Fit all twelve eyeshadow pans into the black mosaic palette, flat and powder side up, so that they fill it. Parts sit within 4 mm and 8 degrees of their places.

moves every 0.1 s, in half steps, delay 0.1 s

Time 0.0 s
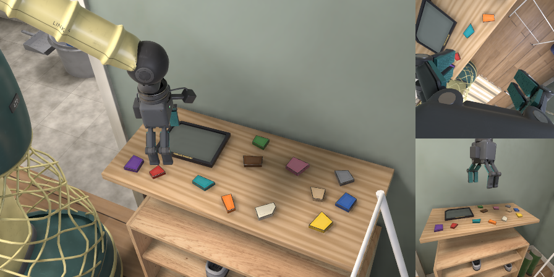C545 R454706451500600500492500400112e355580455

hold
B505500500
B518500500
B532500500
B541500500
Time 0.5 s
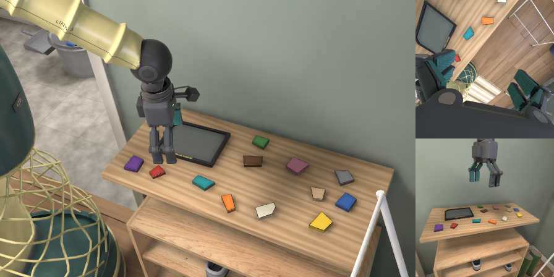C545 R458705451501600500492500400112e358579455

R506504500 B543500500
B537500500
B524500500
hold
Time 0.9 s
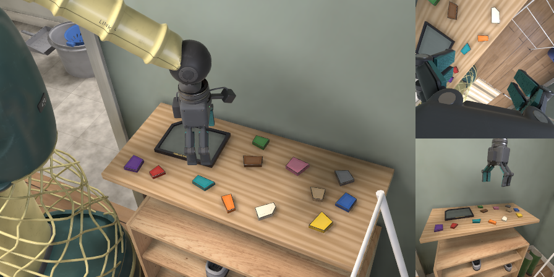C545 R476706450500600500492500400112e376580453

hold
hold
hold
hold
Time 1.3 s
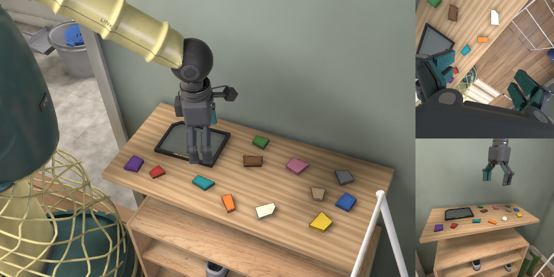C545 R477705450500600500492500400112e378579453

hold
hold
hold
hold
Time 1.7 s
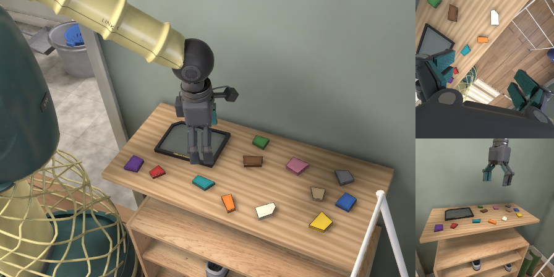C545 R477705450500600500492500400112e378580453

R513516499500496500495
R527532497500494500486
R545552496500490500500
R557566494500486500490
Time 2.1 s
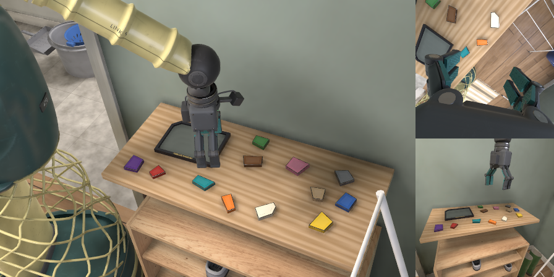C545 R481710449500600500496500400098e382582452

R561572493500486500500
R561572493500486500490
R561570493500486497500
R558568495500486497496
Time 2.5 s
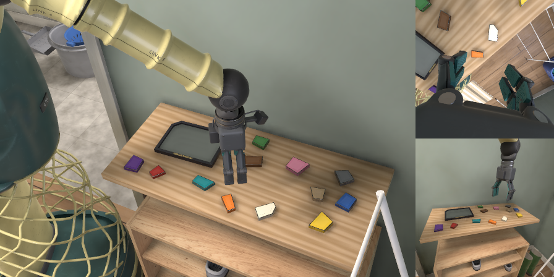C545 R494726447499600500507500400079e398592449

R543552496499490499500
R527532497499494499500
R511512500
R501502501
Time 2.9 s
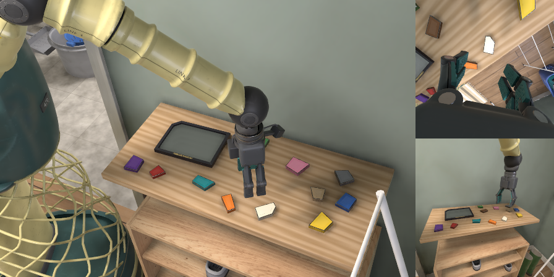C545 R502736446499600500513500401075e409602446

hold
R500500500
R500502500500498500496
R506510500500496500500
R511522500500494500489
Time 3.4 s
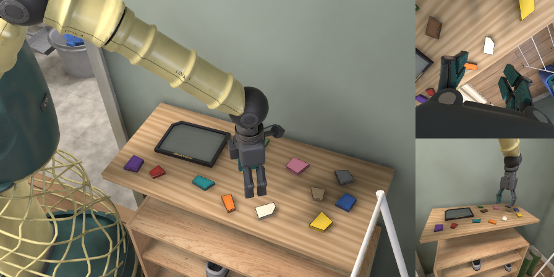C545 R503736447500600500514500401073e409602446

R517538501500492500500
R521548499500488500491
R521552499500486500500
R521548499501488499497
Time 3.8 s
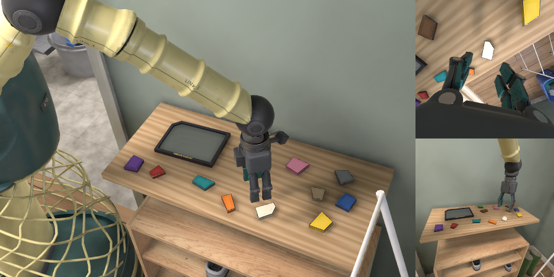C545 R506743446499600500520500402053e415607445

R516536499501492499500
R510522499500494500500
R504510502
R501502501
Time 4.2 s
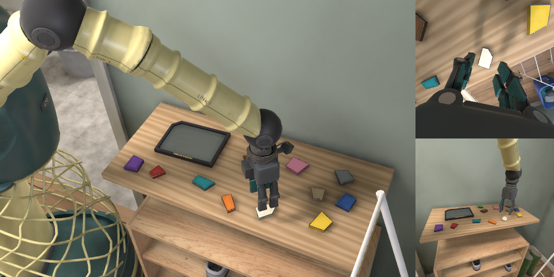C545 R510752446499600500527501404050e420614443

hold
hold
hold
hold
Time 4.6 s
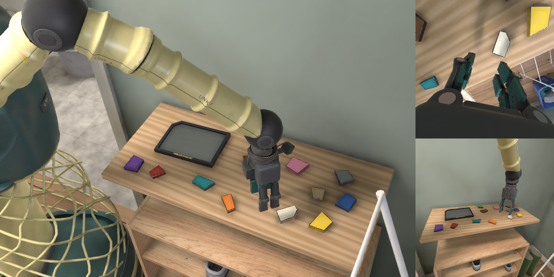C545 R510752446499600500527500404050e420614443

hold
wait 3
R509504498
R519508494
R530514489
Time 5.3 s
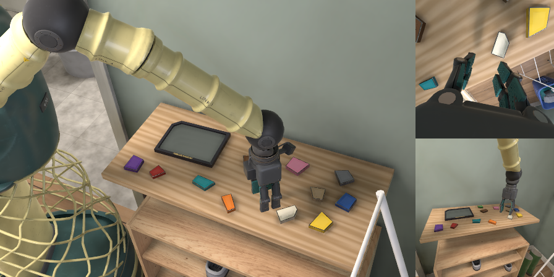C545 R511752446500600500527500404050e421615443

R540516488
R543518488
R539518489
R529514490
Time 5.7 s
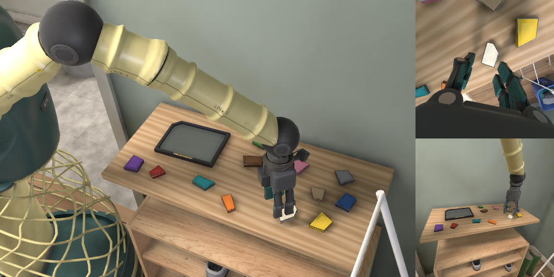C545 R519756443499600500527501404050e426622442

R519508494
hold
R501500501
hold
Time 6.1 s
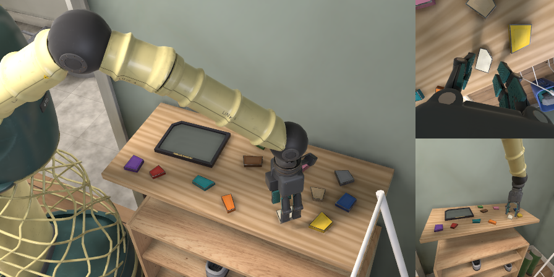C545 R523758442499600500527501404050e429626441

hold
R500498500
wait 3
R500504503499498499500
R500510506499494499500
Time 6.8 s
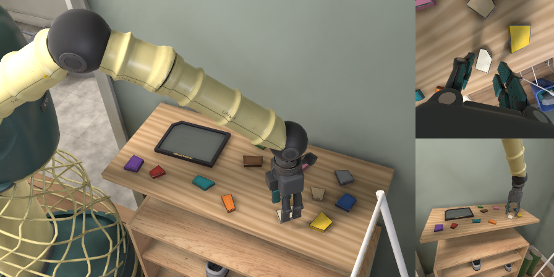C545 R523758442500600500527500404050e429626441

R500516506499492499500
R501520504500492500500
R500524503500494500500
R499524501
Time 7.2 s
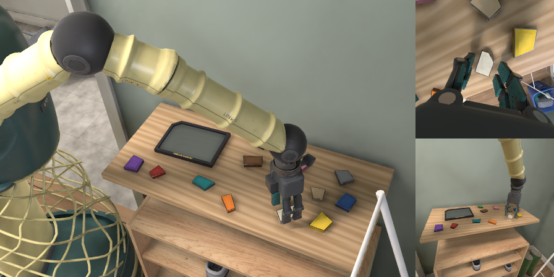C545 R523762443500600500533500406050e430627442

R499518501
R500508500
R500502500
R500500500
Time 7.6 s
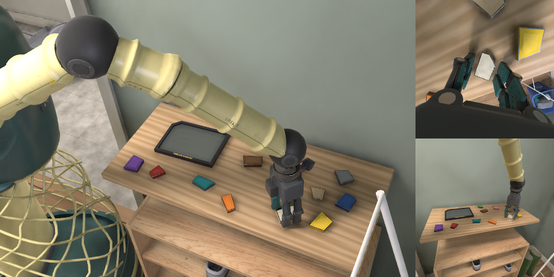C545 R523765442500600499533499406050e431629441

hold
hold
R500500500501500501493
R500500500501500501487
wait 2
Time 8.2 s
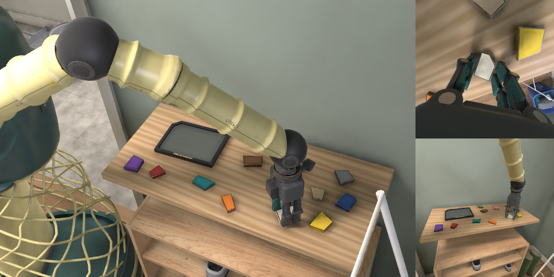C545 R523765442500600500533500406036e431630441

R500498500500500500495
hold
R500500500
hold
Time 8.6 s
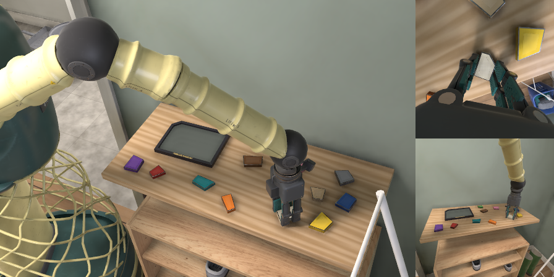C545 R523765442500600500533500406036e431630441

hold
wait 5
R499478501500494500500
R499458501500486500500
R496446504500476500500
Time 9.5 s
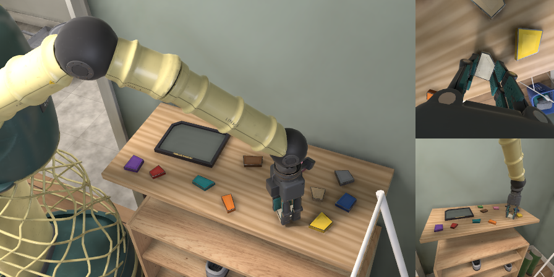C545 R523762442500600500536500407036e431629440

R490450509500468500500
R484458521500464500500
R473466530500464500500
R464468541500464500500
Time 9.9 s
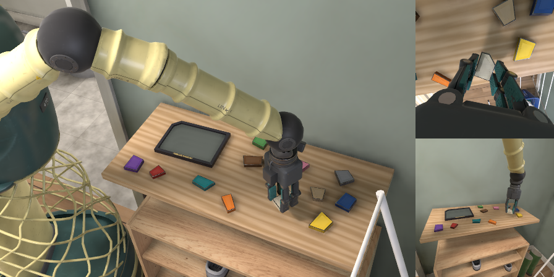C545 R520753445500600500557500418036e426623438

R457472551500464500500
R454476556500464500500
R452480560501464501500
R452484560500464503500
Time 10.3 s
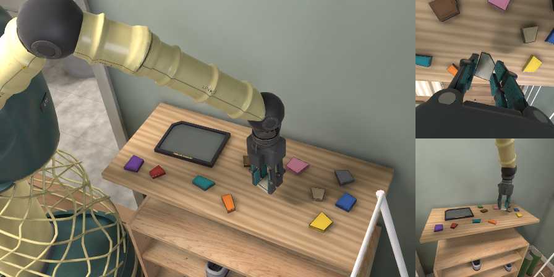C545 R511747456501600500578499437036e419615438

R451488562500464503500
R451492559500464500500
R454494556500464500500e483484496
R458496552501464501500
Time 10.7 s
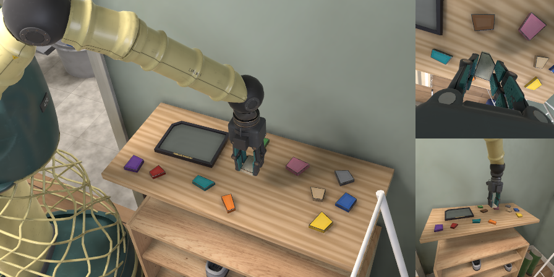C545 R501745469501600499592499460036e415609440

R460500548501464501500
R460500548501464501500
R460500548500464500500
R460498548500464500500
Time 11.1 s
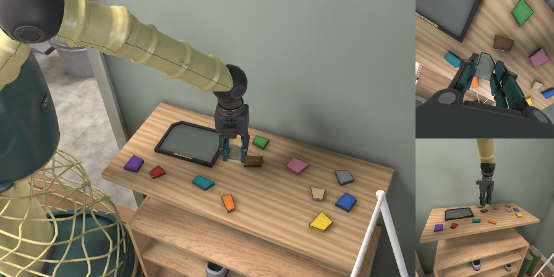C545 R492745480500600500599500487036e412607440

R460500548500464500500
R461502546501464501500
R463502548501464501500
R463500548500464500500
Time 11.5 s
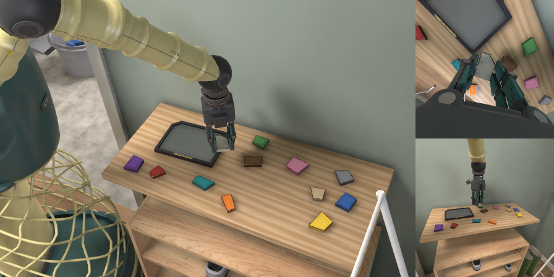C545 R483745490500600500599500515036e411605441

R463500548500464500500
R460502548501464501500
R461502546501464501500
R461504546500464500500
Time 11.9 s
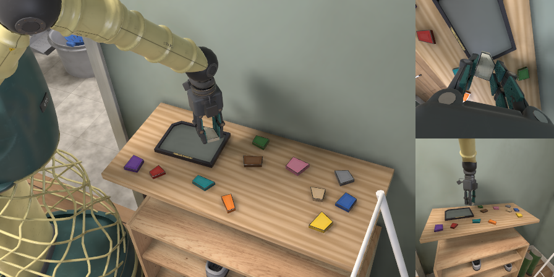C545 R475745501500600500591500541036e411604443

R463506545500466500500
R466506542501470501500
R472506537501472501500
R478504529500478500500
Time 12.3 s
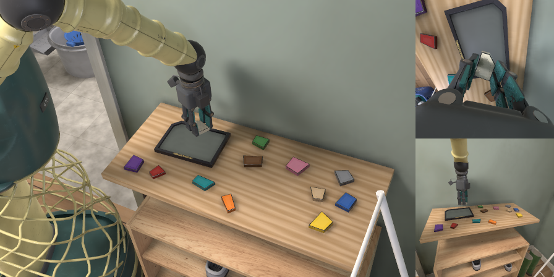C545 R467746510500600500579500562036e411604445

R484502521500486500500
R491500511
R497500503501498501500
hold
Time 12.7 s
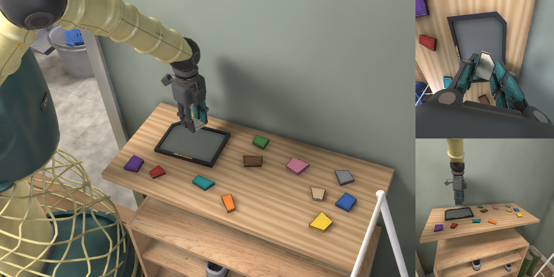C545 R464747514500600500573500569036e412604447

hold
R500500500
R500500500499500499500
hold
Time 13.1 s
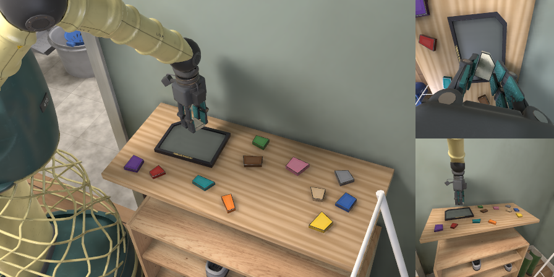C545 R465747514500600500572500569036e412605446

R499500501500498500500
R494506508500494500500
R488512516500490500500
R482518525500482500500
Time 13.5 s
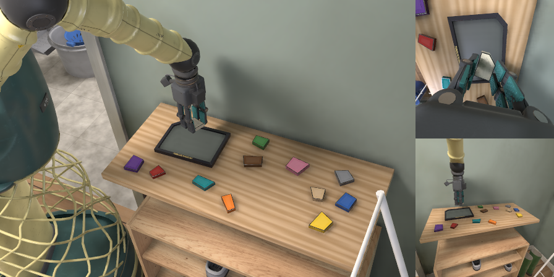C545 R464748515500600500570500571036e412605447

R477522532500476500500
R474526534501476499500
R474528534501476499500
R473528533500476500500
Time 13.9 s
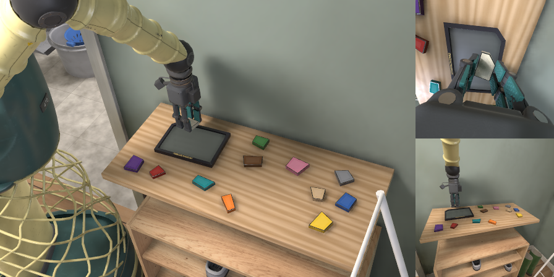C545 R459753522500600500557500582036e415607451

R475526531500476500500
R479518525500482500500
R487510515500488500500
R495504507
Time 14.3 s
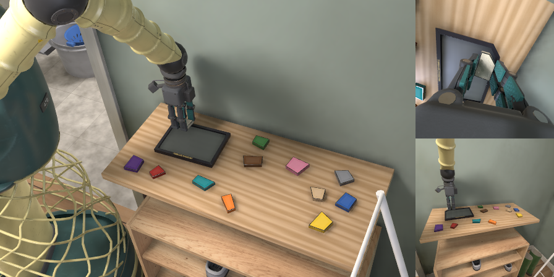C545 R454758528500600500544500590036e418609457

R499502501
R500500500
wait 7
R499502501
R497504500
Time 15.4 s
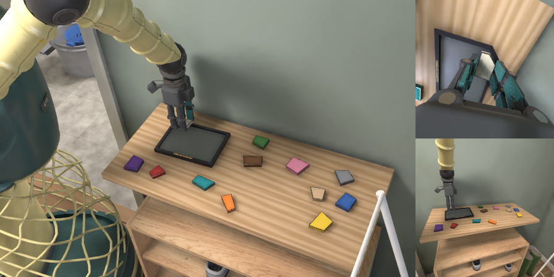C545 R454758528500600500543500590036e419610457

R497508500
R497510500
R499512499
R500510500
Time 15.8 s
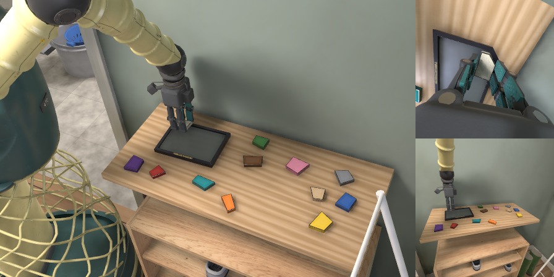C545 R453760528500600500543500590036e419610458

R500508500
hold
hold
hold
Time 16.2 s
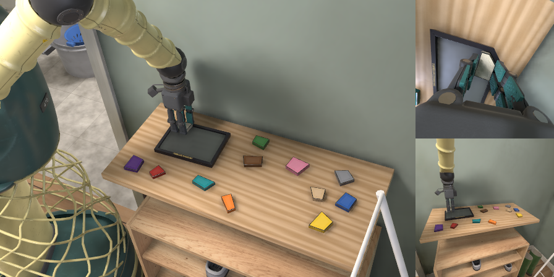C545 R453762528500600500543500590036e420611459

R500500503
hold
R500500500
hold
hold
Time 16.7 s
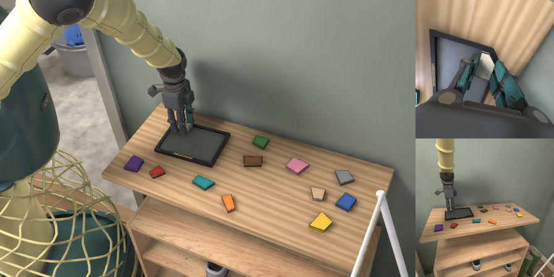C545 R453762528500600500543500590036e420611460

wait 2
R499500501
R499502501501500501500
R499504501
hold
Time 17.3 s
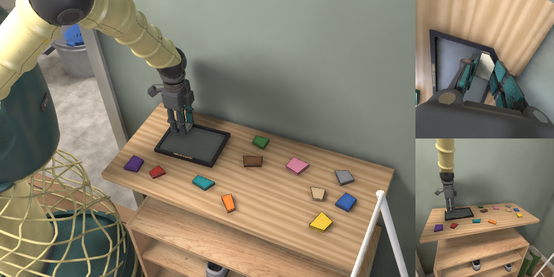C545 R453762528500600500543500590036e421611459

R499502501
R499502501
hold
R500502500
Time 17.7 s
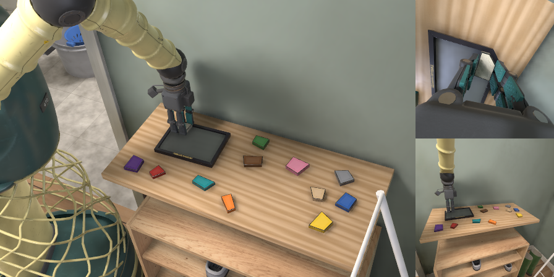C545 R453763528500600500543500590036e421612459

R500500500
hold
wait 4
R500500500500500500515
hold
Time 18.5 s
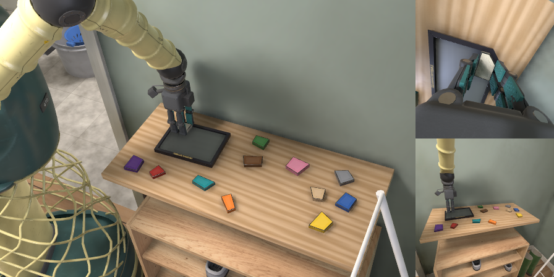C545 R453763528500600500543500590036e421612459

R500500500500500500510
hold
hold
hold
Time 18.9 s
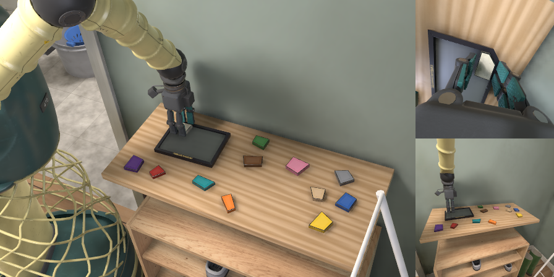C545 R453763528500600501543500590046e421612459

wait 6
R503484500500506500500
R509468498499514499500
R520464490499524499500
R529470481500532500505
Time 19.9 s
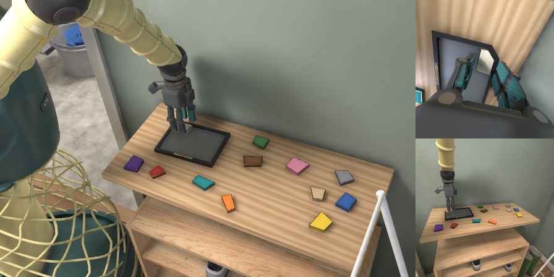C545 R454758527500600500549500587046e419610459

R536476475500536500500
R541480471500536500500
R544484468500536500500
R545488467499538501506
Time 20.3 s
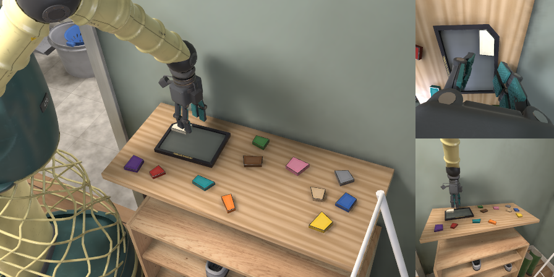C545 R463753522500600500571499571051e416607456

R547492468499538501500
R547494471500536500500
R545496475500536500500
R541498479499536499500
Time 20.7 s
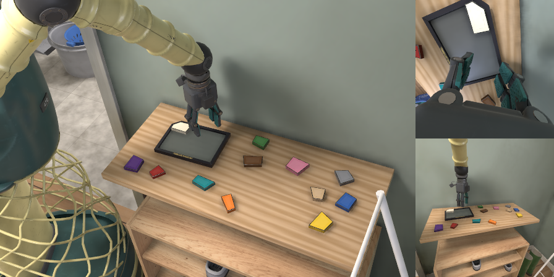C545 R473752515499600500588500548057e416607454

R538500482499536499500
R536500486499536499500
R532500487500536500500
R530500489500536500500
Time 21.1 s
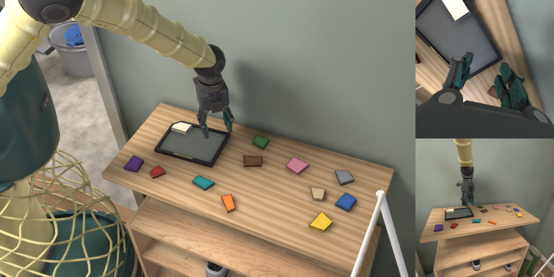C545 R481752511500600500597500523057e417608456

R529502487500536500500
R529502487499536499500
R530502489499536499500
R532502490500536500500
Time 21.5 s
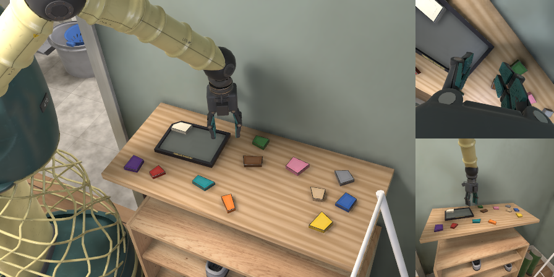C545 R487752508500600500600500495057e418609460

R533504491500536500500
R540506490499536499500
R547508492499536499500
R553512495501536499500
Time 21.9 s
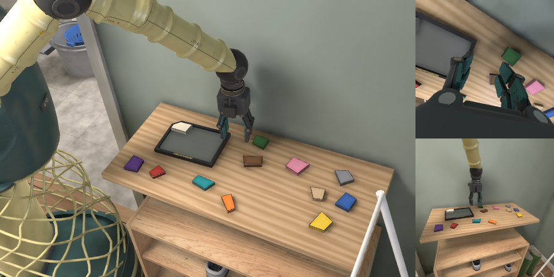C545 R496753506500600500595500468057e420611464

R558518498501528499500
R556524505500520500500
R545524510500512500500
R529520511499506499500
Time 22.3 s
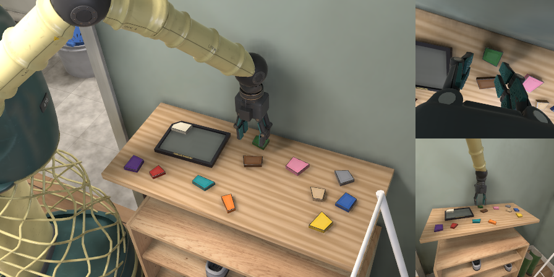C545 R508758506499600500587501450057e426618468

R514510506
hold
hold
hold
hold
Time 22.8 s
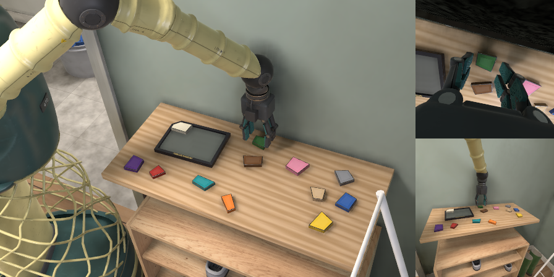C545 R511760507500600500586500449057e429622471

R497510500500504500500
R494520500500508500500
R496526501
R499524501
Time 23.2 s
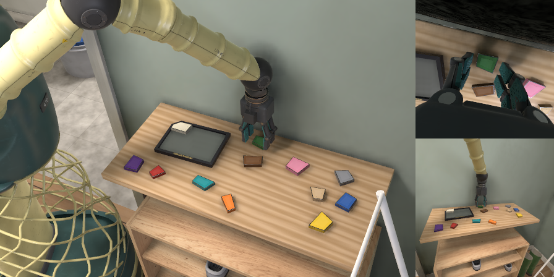C545 R510762507500600500584500446057e429622471

R500514500
hold
R500500500
R500500500500500500490
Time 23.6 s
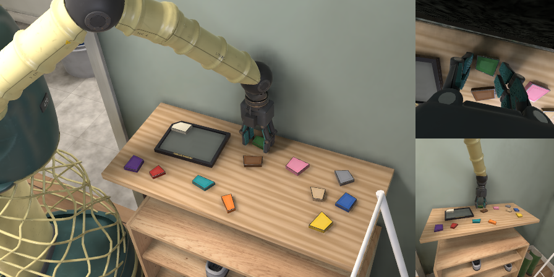C545 R510765507500600500584500446057e431624472

hold
hold
hold
R499500501500500500492
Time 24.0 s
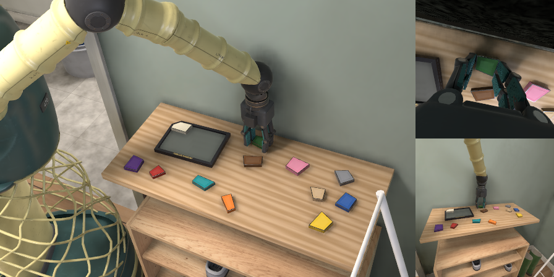C545 R510765507500600500584500446047e431624472

hold
hold
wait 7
R494482500500504500500
R487464498500510500500
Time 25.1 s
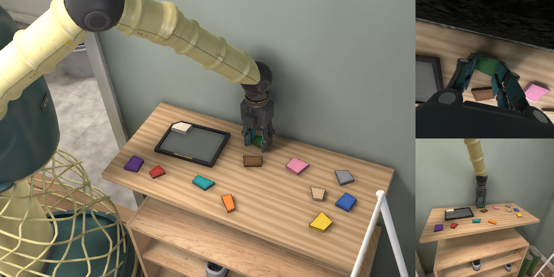C545 R510765507500600500584500446042e431624472

R472454490500518500500
R458458481500524500500
R457470485500530500500
R462482497500534500500
